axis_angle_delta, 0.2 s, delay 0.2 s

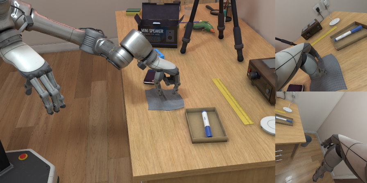R 595 53 247, 0 0 -100, 100 0 0, 104, tips 9 -10 133, 25 112 135, 7 113 135, -11 113 131. L 667 502 48, 0 0 -100, -65 -76 0, 16, tips 15 -28 135, 16 -74 136, 7 -46 80, -11 -44 71. Camera 1196 -265 656, -56 63 -54, 77 63 -6

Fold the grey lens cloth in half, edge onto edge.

right position: 0.0 0.0 0.0; rotation: 0.68 -0.73 0.06 0.1
left position: 0.5 -0.6 -0.1; rotation: -0.03 0.14 -0.99 1.5; gripper: 1.5; thumb: 0.0 -0.2 0.0; index: 0.0 0.2 -0.1; middle: 0.0 0.0 0.0; ring: 0.0 0.0 0.0
